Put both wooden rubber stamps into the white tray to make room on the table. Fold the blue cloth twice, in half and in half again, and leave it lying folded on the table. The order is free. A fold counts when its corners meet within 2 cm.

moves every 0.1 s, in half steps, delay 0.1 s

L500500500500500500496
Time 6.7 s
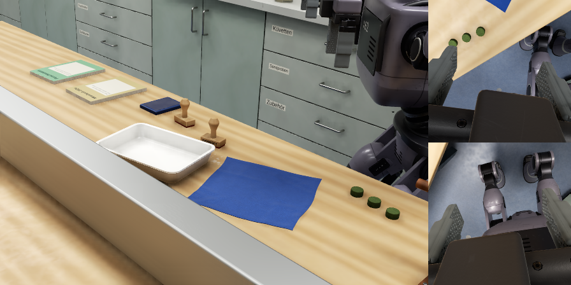C525 R569578624500600500502500600094e590536691 L570582530500600499503501600094e638547513

L497508493500502500500
L493520484500504500487
L487538467502508501500
L480556448501512503489
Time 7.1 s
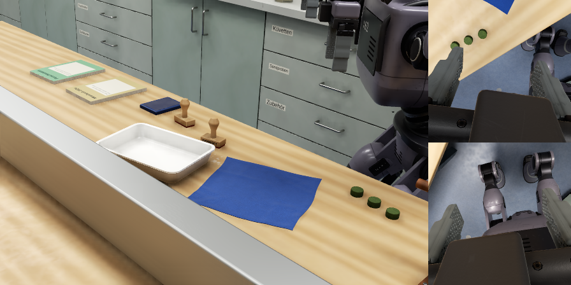C525 R569578624500600500502500600094e590536691 L569586526500600500506500600081e637551511

L474570438501514503500
L472576434501514503489
L471578431500516504500
L474578431498516503489
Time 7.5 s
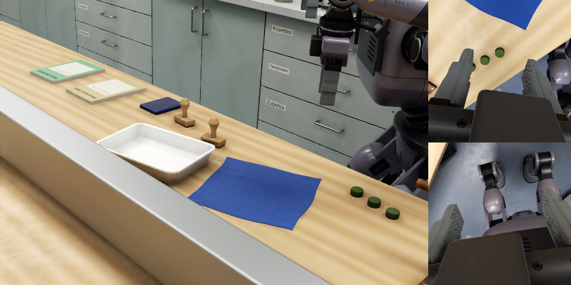C525 R569578624500600500502500600094e590536691 L563602511497600501518500598059e635562505

L474578431499516502500
L471576431501516503490
L471576431500516504500
L471576431500514504490
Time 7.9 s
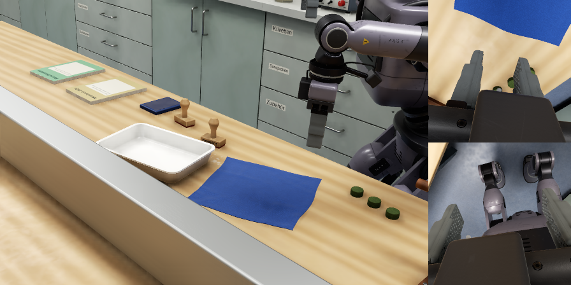C525 R569578624500600500502500600094e590536691 L557620496496600502530499596038e630569503

L473574432500514504500
L473568435498514503496
L478556447498512503500
L482538464501508503500
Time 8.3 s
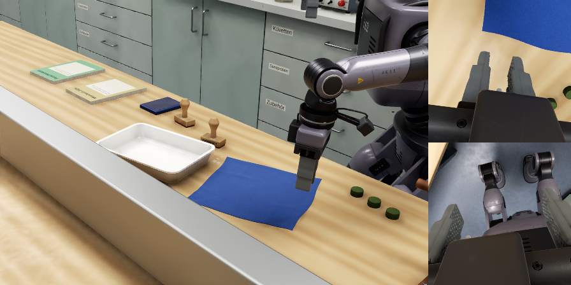C525 R569578624500600500502500600094e590536691 L551635483495600503539500592024e622571505

L488518481501504503500
L494506494499502502500
L498500499
hold
hold
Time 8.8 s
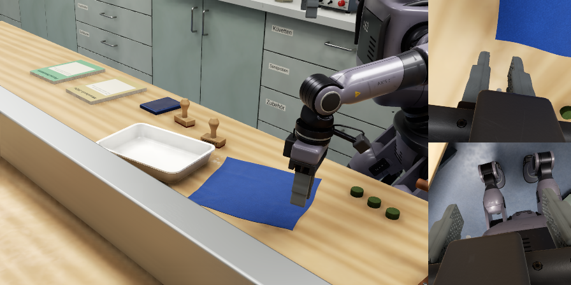C525 R569578624500600500502500600094e590536691 L550638480494600503541500591024e619571505

L495512504
L489530507501498498500
L483548509503496499500
L479562511503496499500
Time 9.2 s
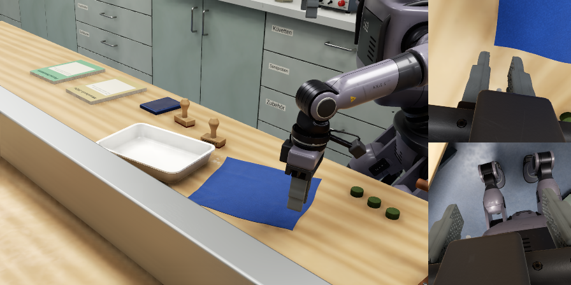C525 R569578624500600500502500600094e590536691 L548644482494600504540499592024e616572506

L483554509
L491534504
L497516501502498501500
hold
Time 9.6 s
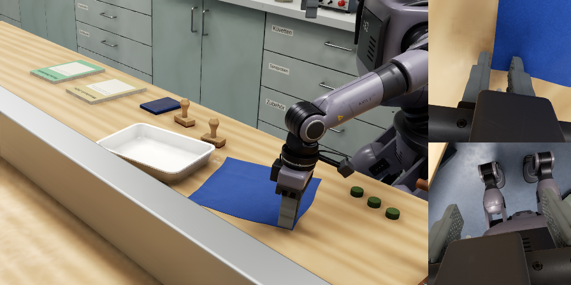C525 R569578624500600500502500600094e590536691 L545653483495600505538497592024e611574507

L499500502500500500500
hold
L500500500
L500502500
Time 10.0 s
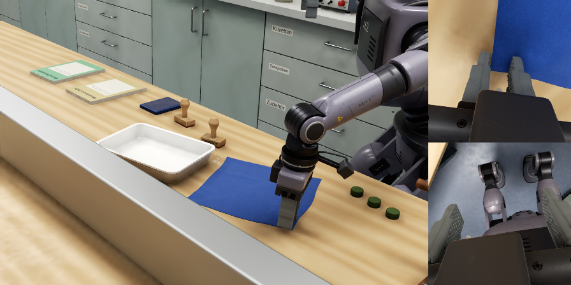C525 R569578624500600500502500600094e590536691 L545653483495600505538497592024e611574508

L500506500
L500508500
L500506500
L500504500
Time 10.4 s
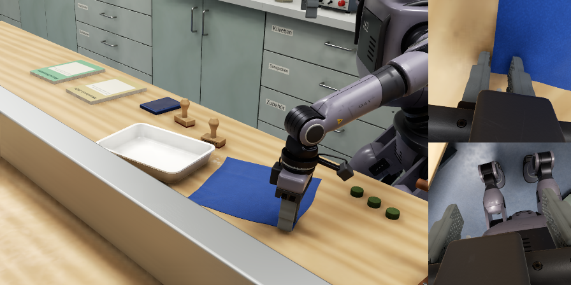C525 R569578624500600500502500600094e590536691 L545654483495600505538497592024e610575508

hold
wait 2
L500502500
L500506500
L500508500
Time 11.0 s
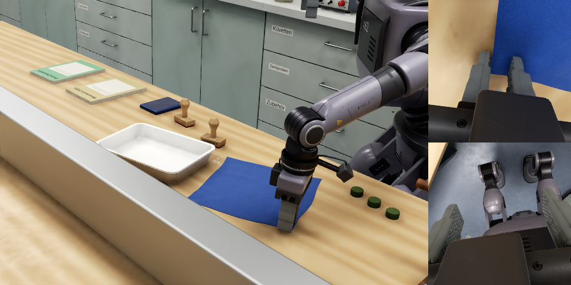C525 R569578624500600500502500600094e590536691 L545655483495600505538497592024e610575508

L500510500
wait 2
L501510498500500500476
L501508498
hold
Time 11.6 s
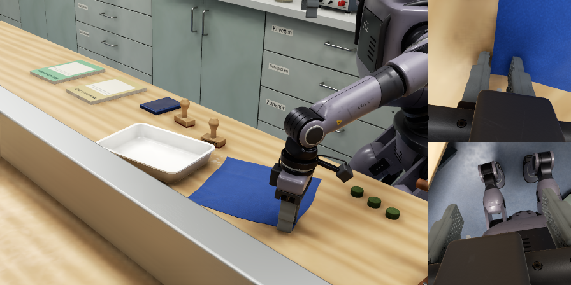C525 R569578624500600500502500600094e590536691 L545655483495600505539497592024e610575508

hold
L501508498
hold
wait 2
L504486505
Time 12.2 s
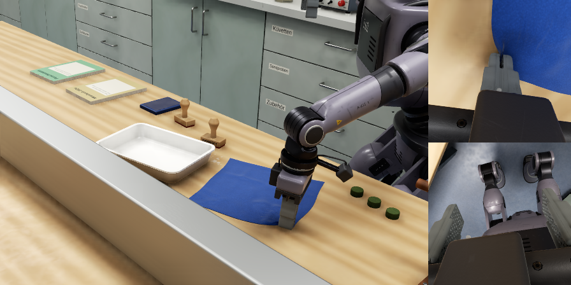C525 R569578624500600500502500600094e590536691 L545654483495600505539497592002e610575508

L508466514
L515446530500502500500
L522434541
L526434550500502500500
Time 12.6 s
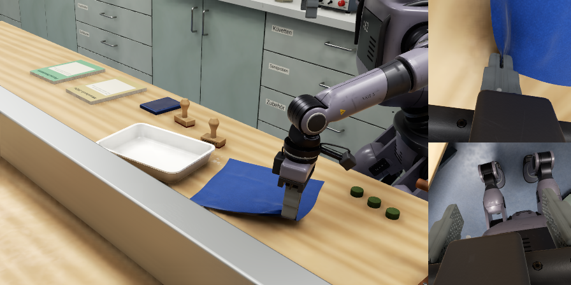C525 R569578624500600500502500600094e590536691 L547646487494600505539498592002e619572505

L531440558500504500500
L535450565
L537460571501504498500
L534476564501504498500
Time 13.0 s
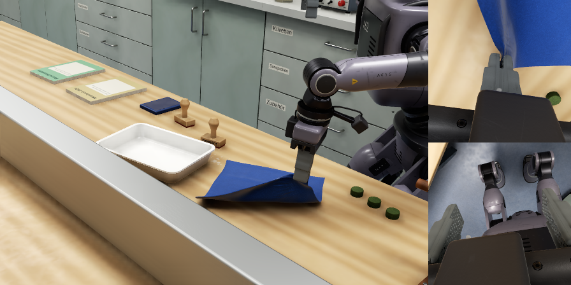C525 R569578624500600500502500600094e590536691 L555633500493600504541499591002e631578502

L528488554501504498500e510606494
L517496531e503572499
Le502524501
L502500501498500499500
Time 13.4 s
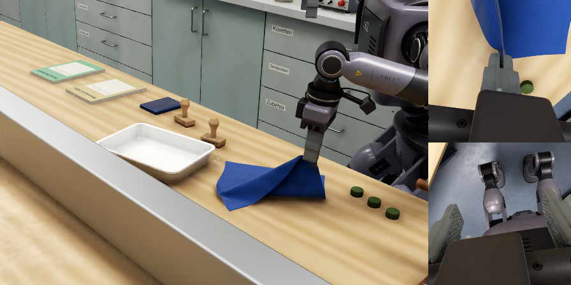C525 R569578624500600500502500600094e590536691 L560630509494600504543499590002e633593501

hold
hold
hold
hold
L511508525500494500500
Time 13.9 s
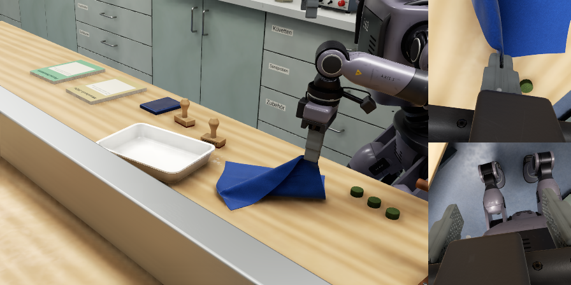C525 R569578624500600500502500600094e590536691 L560630509494600503543500590002e633592501

L523516551500488500500
L532528568500482500500e515556506
L536538575500480500500e521530503
L534548572500482500500e521522503
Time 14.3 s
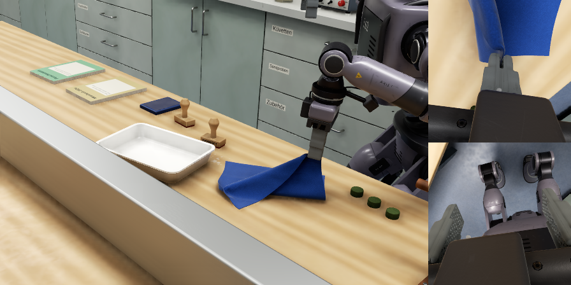C525 R569578624500600500502500600094e590536691 L565635521493600502533500594002e635603502

L529556564501486498500
L522560548503492499500
L518560536502496501500
L510548522
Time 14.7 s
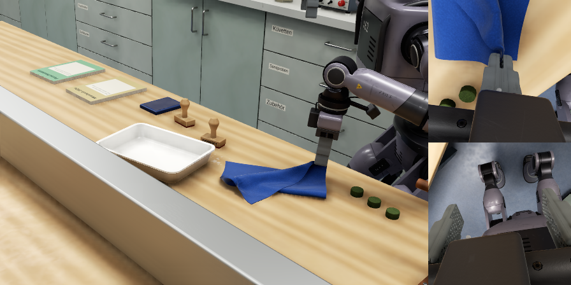C525 R569578624500600500502500600094e590536691 L571647533493600502524500597002e639610504

L506536510
L502520504
hold
hold
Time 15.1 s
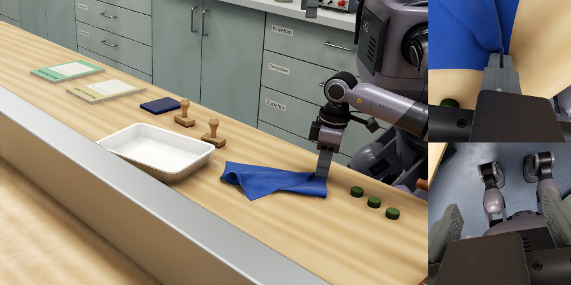C525 R569578624500600500502500600094e590536691 L572654535493600502524500597002e640612504

hold
L500500500500500500516
hold
hold
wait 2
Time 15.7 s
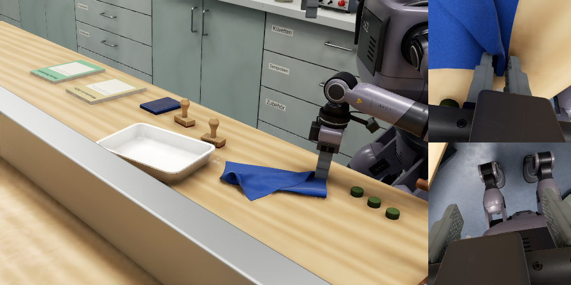C525 R569578624500600500502500600094e590536691 L572654535493600502524500597018e640612504

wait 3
L497486498500498500500
L492470493500496500500
L475460483500486500500
L461460476501476498503
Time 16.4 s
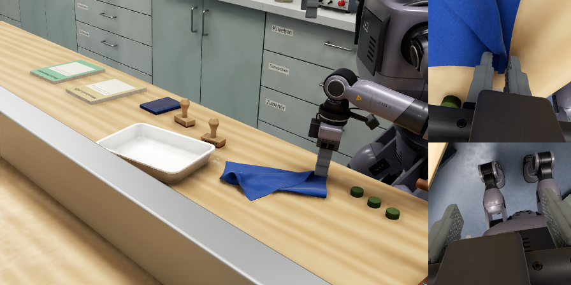C525 R569578624500600500502500600094e590536691 L571649534493600502521500598018e637608503

L459472475501476498500e469422486
L465484472500478500500e477466496
L468492476499480502500e474532508
L466496482499482502500e467546513
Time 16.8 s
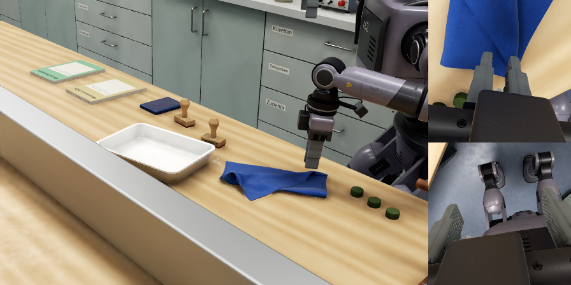C525 R569578624500600500502500600094e590536691 L562644528493600500503500600021e631602502

L466494482500482500500e467536513
L452490471500474500500e455536517
L429488455498460499500e435534524
L415486447498452499500e423508524
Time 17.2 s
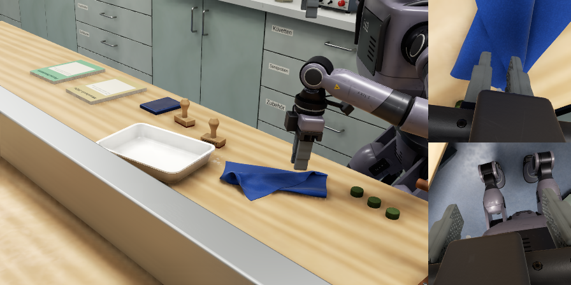C525 R569578624500600500502500600094e590536691 L553642523493600499485499599021e620610506

L415484447499452502503e427488521
L430484453498460503500e439484520
L451488469497470501500e456490518
L472494481499482502500
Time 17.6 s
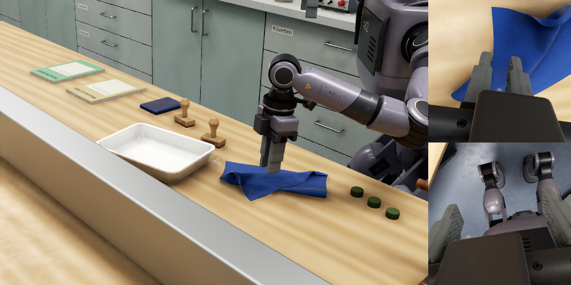C525 R569578624500600500502500600094e590536691 L536639513494600497453500588022e606608511

L489498491499494502500
hold
hold
hold
